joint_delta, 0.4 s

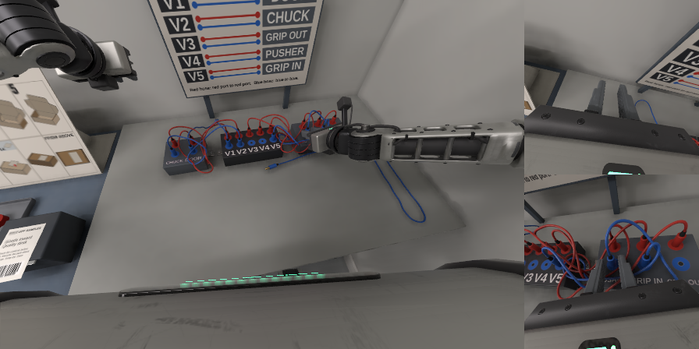R joints 76 57 -110 115 2 -39 -92, 515 -180 66, 78 29 -56, 34 -94 0, 23. L joints 98 64 -97 114 47 -67 -110, 555 300 238, 75 13 -64, 17 -98 0, 23. Torso joints 424. Base. Head -3 57. Camera 110 -4 464, 54 -3 -84, -6 -100 0

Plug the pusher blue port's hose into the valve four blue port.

R602587483659661389425500 L500500500499500501500500 B500500500 E500499
